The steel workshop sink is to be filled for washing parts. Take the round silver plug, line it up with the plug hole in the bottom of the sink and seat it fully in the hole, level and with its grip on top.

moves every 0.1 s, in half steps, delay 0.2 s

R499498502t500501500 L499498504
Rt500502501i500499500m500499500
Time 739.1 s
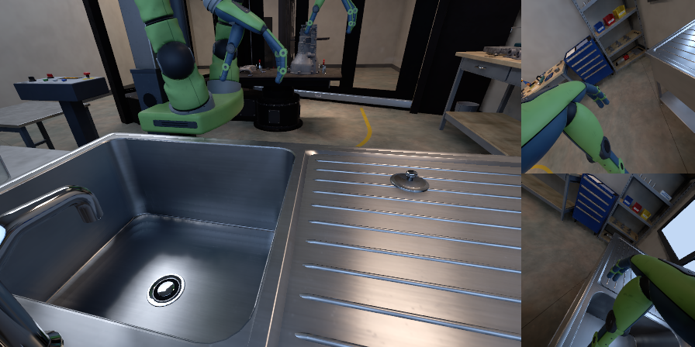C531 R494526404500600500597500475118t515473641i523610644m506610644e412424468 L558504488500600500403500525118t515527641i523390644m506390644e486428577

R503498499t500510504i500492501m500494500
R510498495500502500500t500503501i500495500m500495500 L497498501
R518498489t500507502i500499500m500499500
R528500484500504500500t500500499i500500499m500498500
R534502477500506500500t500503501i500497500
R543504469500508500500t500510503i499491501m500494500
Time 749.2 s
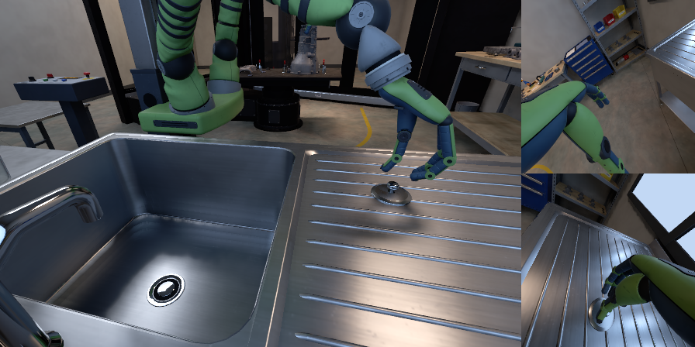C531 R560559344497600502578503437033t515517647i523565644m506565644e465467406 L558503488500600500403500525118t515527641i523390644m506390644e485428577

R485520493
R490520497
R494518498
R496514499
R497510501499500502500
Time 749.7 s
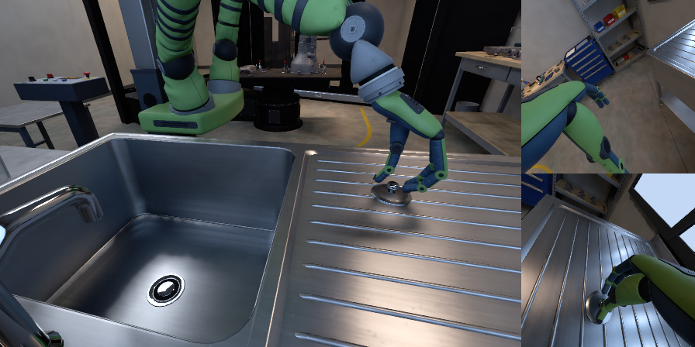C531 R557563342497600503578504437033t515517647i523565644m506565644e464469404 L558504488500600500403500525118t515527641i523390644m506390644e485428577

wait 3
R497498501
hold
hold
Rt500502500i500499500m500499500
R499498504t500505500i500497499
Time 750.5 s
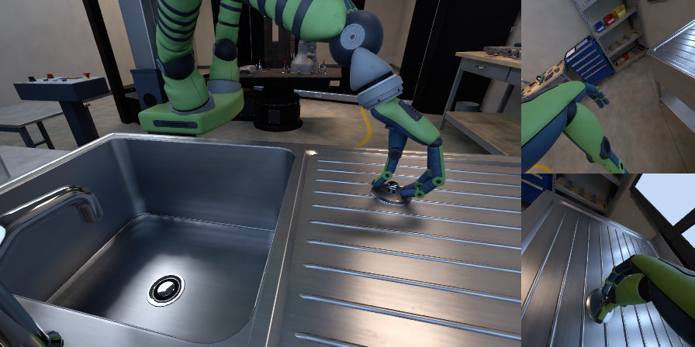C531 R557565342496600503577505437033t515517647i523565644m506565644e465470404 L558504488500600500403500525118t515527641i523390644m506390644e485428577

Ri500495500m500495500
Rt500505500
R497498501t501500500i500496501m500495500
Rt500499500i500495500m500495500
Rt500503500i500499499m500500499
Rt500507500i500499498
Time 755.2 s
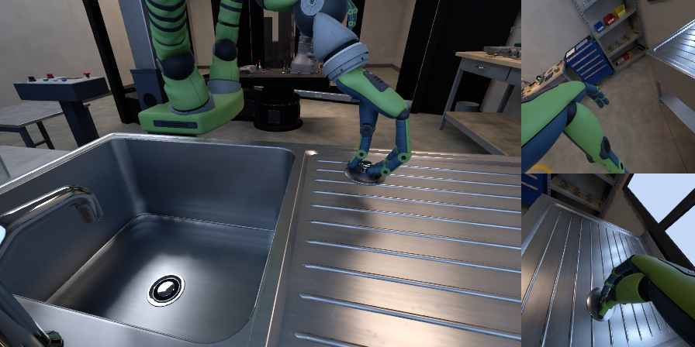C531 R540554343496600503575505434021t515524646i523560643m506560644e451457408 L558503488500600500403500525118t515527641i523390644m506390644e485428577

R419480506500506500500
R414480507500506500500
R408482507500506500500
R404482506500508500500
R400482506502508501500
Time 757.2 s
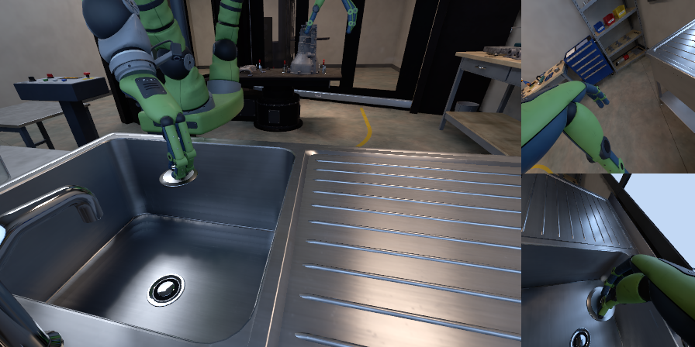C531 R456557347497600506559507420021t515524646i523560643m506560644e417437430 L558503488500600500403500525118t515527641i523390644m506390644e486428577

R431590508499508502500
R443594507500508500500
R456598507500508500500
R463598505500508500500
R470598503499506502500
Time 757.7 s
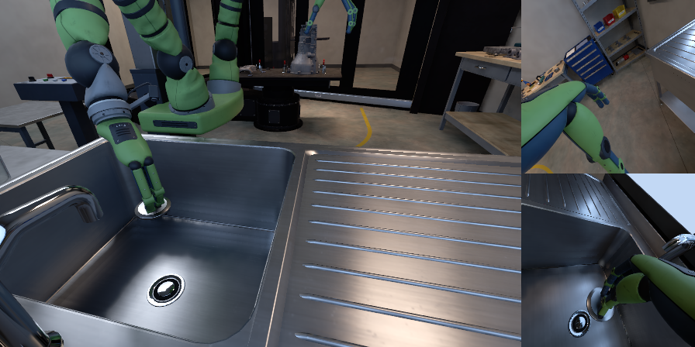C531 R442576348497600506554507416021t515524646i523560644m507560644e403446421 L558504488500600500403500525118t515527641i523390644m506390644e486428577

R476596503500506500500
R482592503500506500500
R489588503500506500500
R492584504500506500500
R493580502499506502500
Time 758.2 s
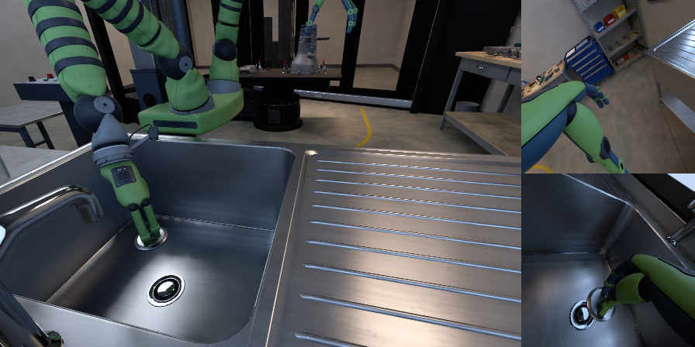C531 R437596348497600507550508414021t515524646i523560644m507560644e392461410 L558503488500600500403500525118t515527641i523390644m506390644e486428577

R495576503498506499500e463576465
R497570501498506499500e466574468
R497566501500506500500e468570473
R496560501e478564476
R497554501500504500500e483556480
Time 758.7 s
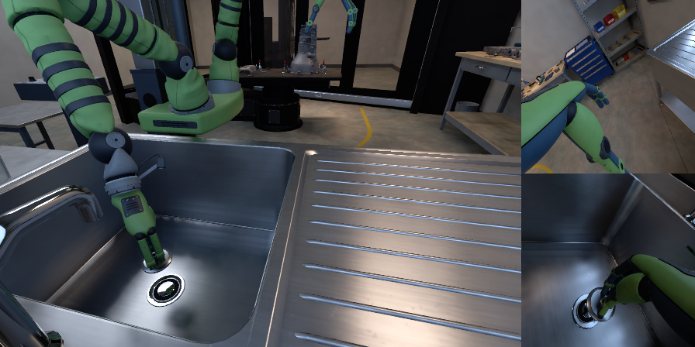C531 R436612348497600507546508412021t515524646i523560644m507560644e385476403 L558503488500600500403500525118t515527641i523390644m506390644e486428577

R497548501
R499540502498504499500
R498534499
R500528500
R500522500
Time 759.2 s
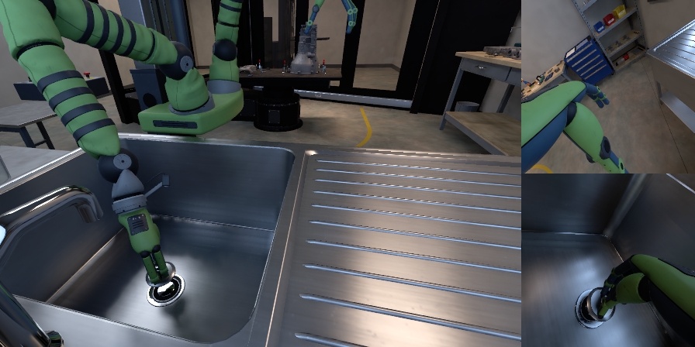C531 R436623348497600507544508411021t515524646i523560644m507560644e383486399 L558503488500600500403500525118t515527641i523390644m506390644e486428577

R499514502500502500500
R499508502
hold
hold
hold
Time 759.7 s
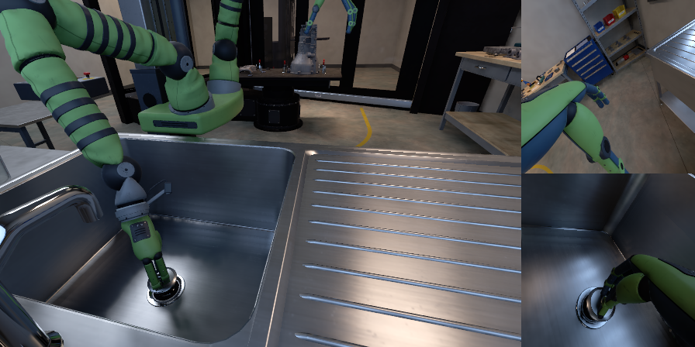C531 R436626348497600507543508410021t515524646i523560644m507560644e382490398 L558503488500600500403500525118t515527641i523390644m506390644e486428577

hold
R499498502
hold
R500500500
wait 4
R499500502
R499502502498500499500
R501504504
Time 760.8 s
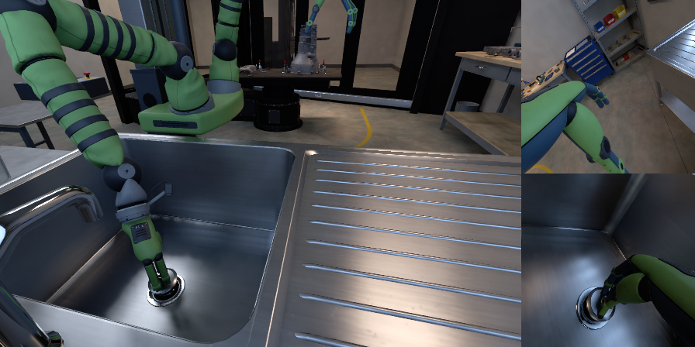C531 R436627347497600507543508410021t515524646i523560644m507560644e382490398 L558503488500600500403500525118t515527641i523390644m506390644e486428577

R501506504496500499500
R501508504494500498500
R499510504494500498500
R499512504494500498500
R497512503
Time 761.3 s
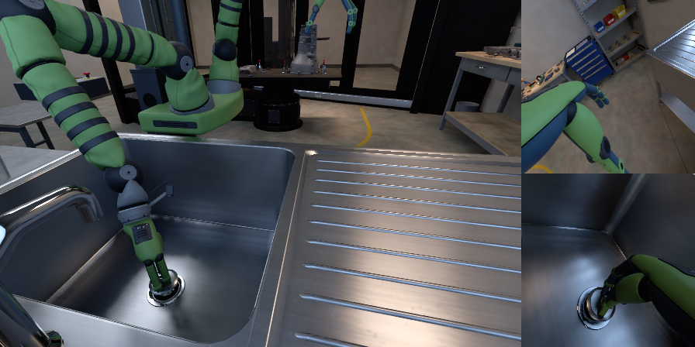C531 R436628348497600505543505410021t515524646i523560644m507560644e379494398 L558503488500600500403500525118t515527641i523390644m506390644e486428577

R499510504496500499500
R501510504496500499500
R499508502
R499506502
R499504502
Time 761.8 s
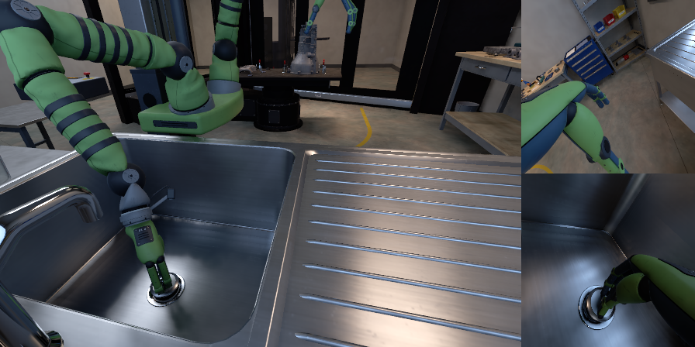C531 R436631348498600502543502410021t515524646i523560644m507560644e376498399 L558503488500600500403500525118t515527641i523390644m506390644e486428577

R499504502
hold
R499502502
R499502502
R499502502
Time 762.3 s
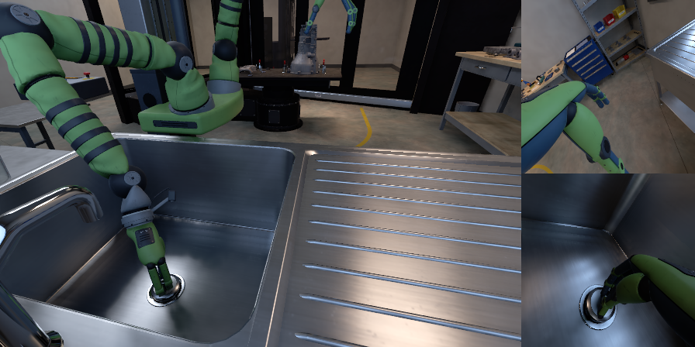C531 R436632348498600502543502410021t515524646i523560644m507560644e376499398 L558503488500600500403500525118t515527641i523390644m506390644e486428577

R499502502
R499502502
R500502500
R500502500
R500502500
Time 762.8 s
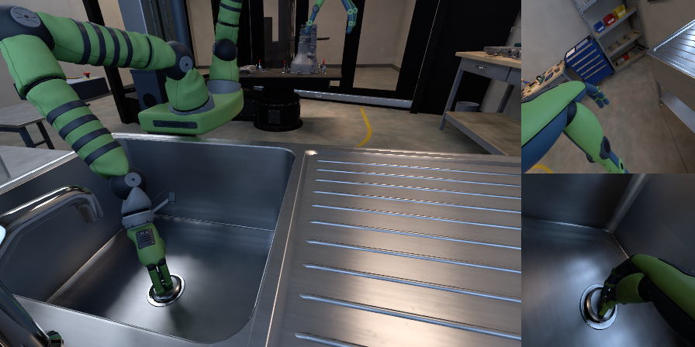C531 R436633348498600502543502410021t515524646i523560644m507560644e376500398 L558503488500600500403500525118t515527641i523390644m506390644e486428577

R499502502
R499502502
R499502502
R499502502
R499502502e491510503
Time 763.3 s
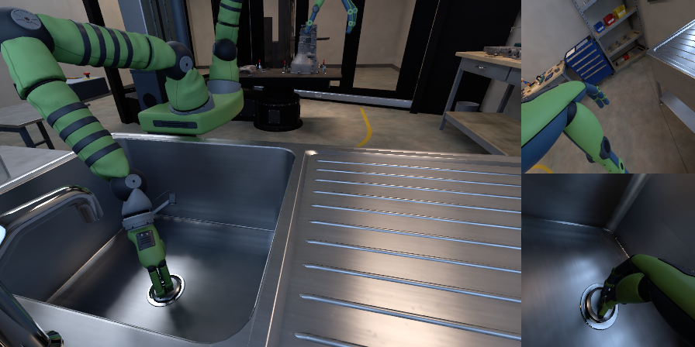C531 R436634348498600502543502410021t515524646i523560644m507560644e376501398 L558503488500600500403500525118t515527641i523390644m506390644e486428577

R499502502e491510503
R499504502e494514500
R499498502
hold
hold
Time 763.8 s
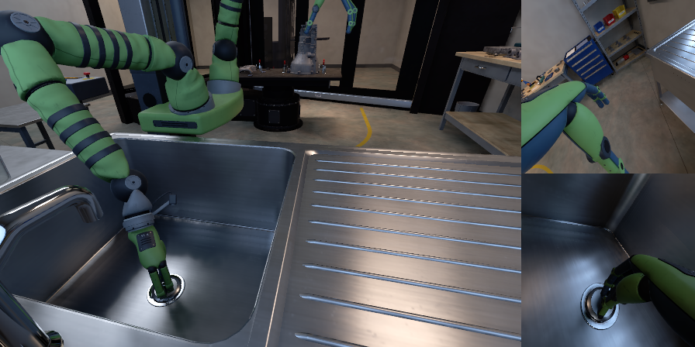C531 R436635348498600501543502410021t515524646i523560644m506560644e375502398 L558503488500600500403500525118t515527641i523390644m506390644e486428577

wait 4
R499502502
R499504502
R499508502
R497508501
R497510501
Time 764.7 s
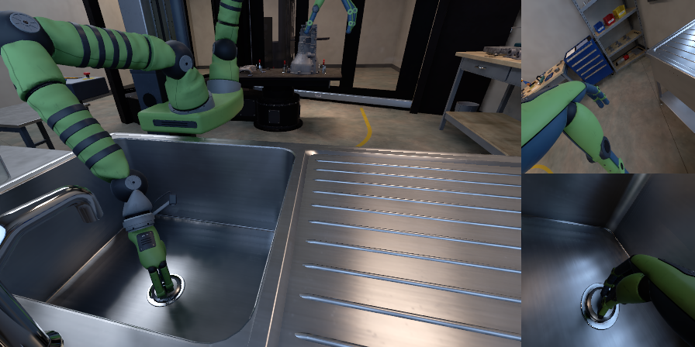C531 R436635348498600501543502410021t515524646i523559644m506560644e375503398 L558503488500600500403500525118t515527641i523390644m506390644e486427577

hold
hold
R497508503500500500500t501505500i499498499
hold
R499510504
hold
hold
R497508501
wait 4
R497510503
R497514503
R497516503
R497518503
R497520503
hold
R495520503
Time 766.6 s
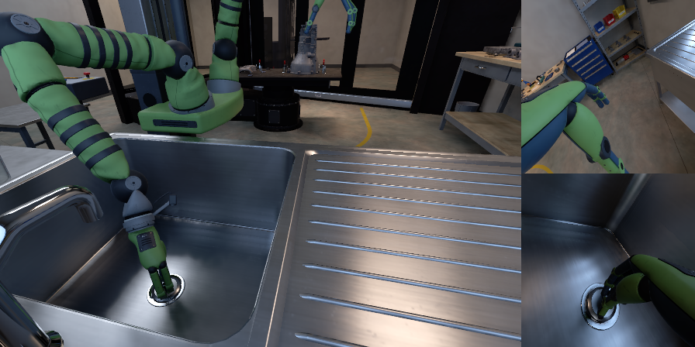C531 R436635348499600501543502410021t515524646i523559643m506559643e375503398 L558503488500600500403500525118t515527641i523390644m506390644e486427577

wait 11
R495518503
R495514503
R497512503
R497508503
R497506503
R497504503
hold
hold
R497500501
R497498501
R499496502
R499496502t500502500m500499499
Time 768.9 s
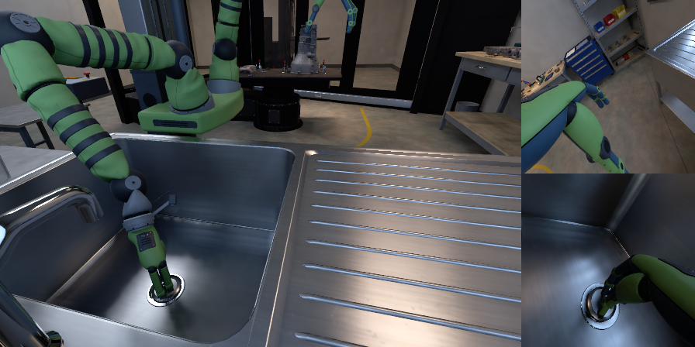C531 R436635348499600502543502410021t515524646i523560644m507560644e375502398 L558503488500600500403500525118t515527641i523390644m506390644e486428577

R499496502t500501500i500499500m500499500
Rt500499500i500501500m500501500
Rt500498500i500501500m500501500
Rt500498500i500502500m500502500
Rt500497500i500502500m500502500
Rt500492500i500506500m500505500
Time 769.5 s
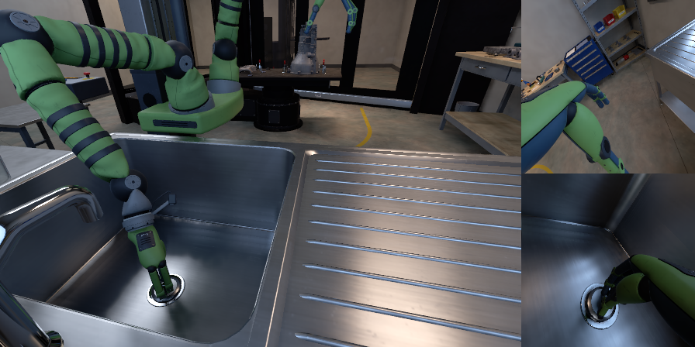C531 R436635348498600501543502410024t515523647i523562644m507562644e375502398 L558503488500600500403500525118t515527641i523390644m506390644e486427577

Rt500491500
Rt500494500i500503500
R499498502
Rt500498500i500502500m500503500
R499496502t500498500
R499492502t500498500
R499484502t500496500i500503500m500503500
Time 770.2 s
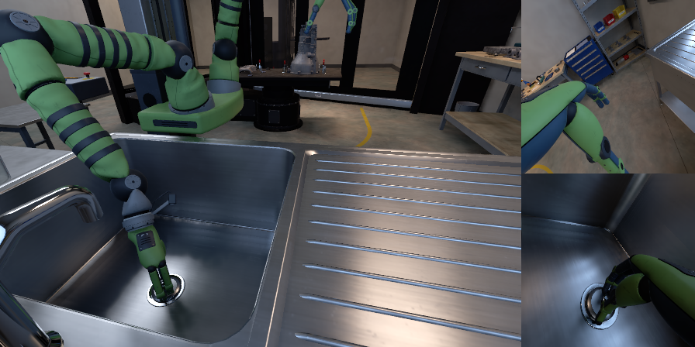C531 R436635348498600501543502410041t515513647i523569644m507569644e375502398 L558503488500600500403500525118t515527641i523390644m506390644e486427577

R499476502t500497500
R499470502t500495499i500504499m499504499
R499464502t500498499
R499454502t500495499i500505500m500505500
R499446502t500497499i500503500m500503500
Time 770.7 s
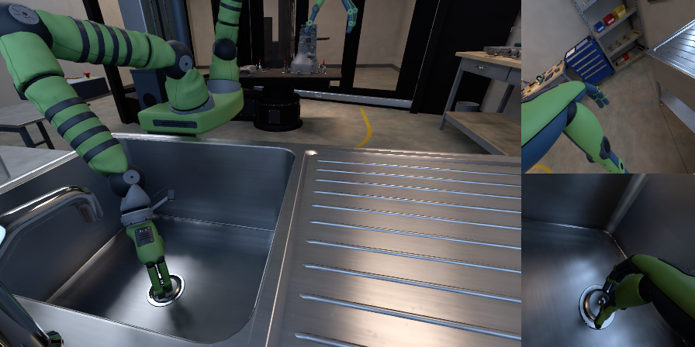C531 R436630348498600501543502410050t514508646i523573643m506573643e376497399 L558503488500600500403500525118t515527641i523390644m506390644e486427577

R502436501t500494499i500505500m500505500e512442516
R504430501t500497500i500502500m500502500
R508424502t500494499i500505500m500505500
R507420504t500497499i500502500m500502500
R506414506t501494499i500505500m500505500
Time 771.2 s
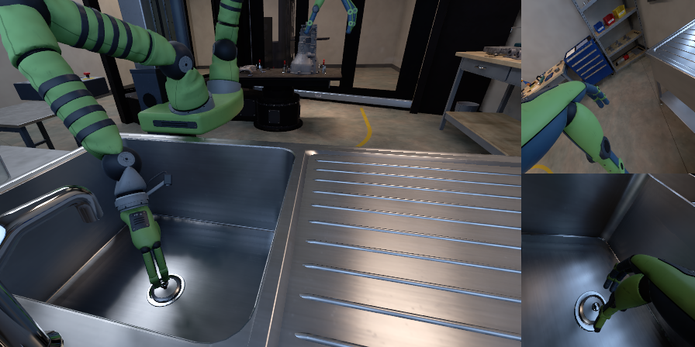C531 R436618348499600501543502410061t514503645i523579643m506579644e378485402 L558503488500600500403500525118t515527641i523390644m506390644e486428577

R505412510t500497499i500502500m500502500
R507406511t500494499i500505500m500505500
R512402510t500497499i500502500m500502500
R513400510t500494499i500505500m500506500e543410549
R513400512t500497499i500502500m500502500
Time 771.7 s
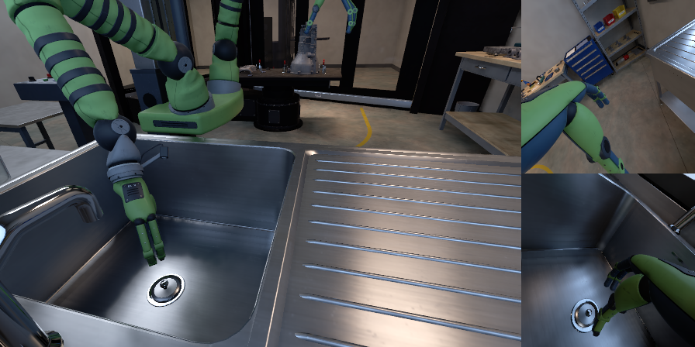C531 R438599349499600501543502410072t515497644i523585643m506585644e386466410 L558503488500600500403500525118t515527641i523390644m506390644e486428577

R514402517t500494499i500506500m500506500
R514404517t500497499i500502500m500502500
R514420515t500494499i500506500m500506500
R513438512
R510450509m500503500e546458533
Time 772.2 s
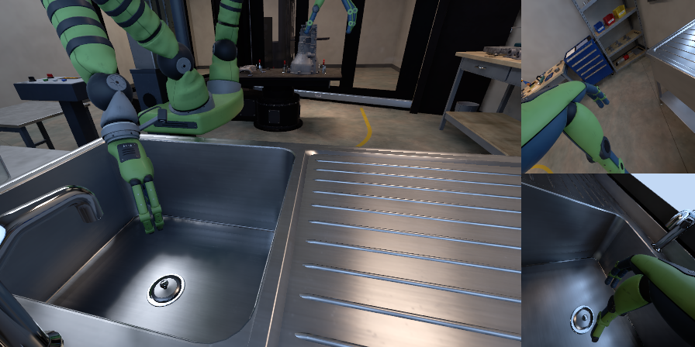C531 R441580352498600501543502410084t515492643i523590643m506591644e396448421 L558503488500600500403500525118t515527641i523390644m506390644e486428577

R508454509e551460531
R510458509t500497502i500503500m500503500e552464529
R508466509t500496502e543472524
R506474508t500496501m500502500e534478519
R504478508e530482518
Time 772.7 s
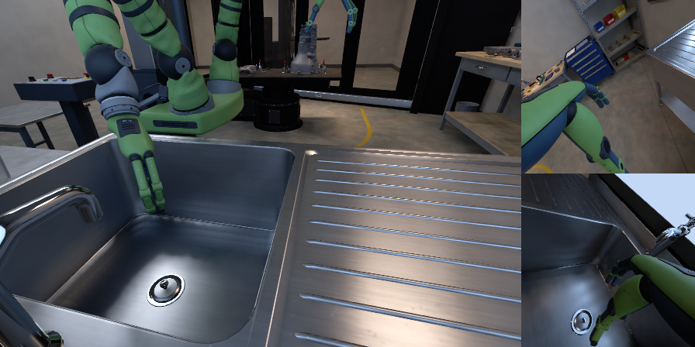C531 R443571353498600501543502410094t515487645i523596644m506596644e406440428 L558503488500600500403500525118t515527641i523390644m506390644e486428577

R504478508e528484517
R503478509t500499500e528484517
R504478508e528484517
R504478508t500501500e526484517
R504478508e528486517
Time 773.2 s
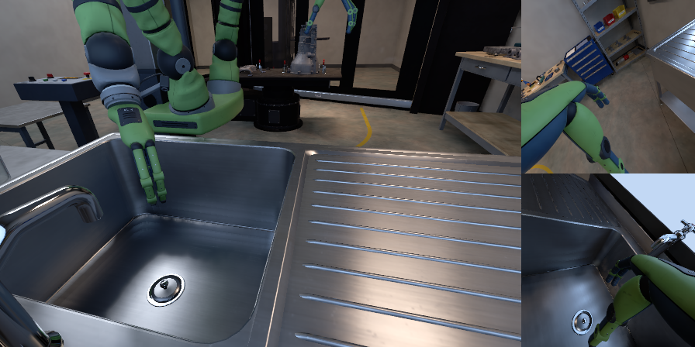C531 R444567354498600501543502410097t515484645i523596643m506596644e412437432 L558503488500600500403500525118t515527641i523390644m506390644e486428577

R505472510t500499498i500502500m500502500
R511462512
R514456515m500502500
R518448516t500497499i500503500m500503500e563474547
R519442519m500503500e563474553
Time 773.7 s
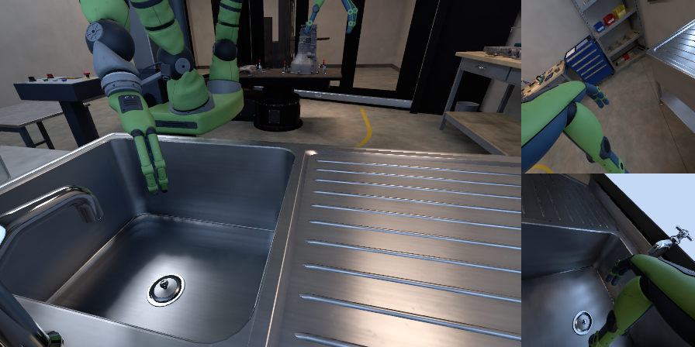C531 R446560356498600501543501410099t515484643i523598644m506598644e421432438 L558503488500600500403500525118t515527641i523390644m506390644e486428577

R523438520t501496500i500504500m500504500e560476556
R523440520t501496500i500503500m500503500e554480556
R521446519i500504500m500504500e545484552
R517452518t500497500i500504500m500504500e534488546
R514458517t500499500i500501500m500502500e525490539
